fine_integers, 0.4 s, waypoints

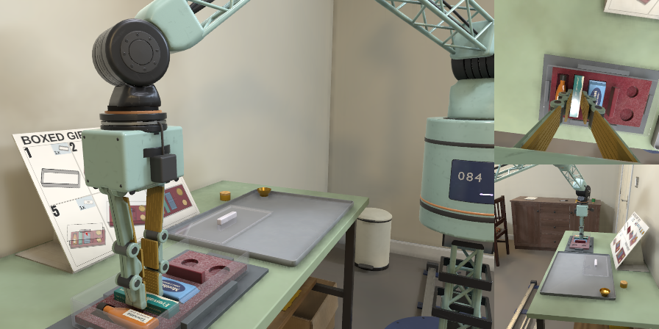R 952 -448 52, 0 0 -100, -100 -2 0, 22. Base. Camera 1323 -53 328, -85 -49 -17, -50 87 -1
95246,-44821,5169,22376,-22011,-10,2221,0,0,0

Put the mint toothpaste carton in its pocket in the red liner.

95245,-44820,5063,22374,-22009,-7,3721,5,1,0
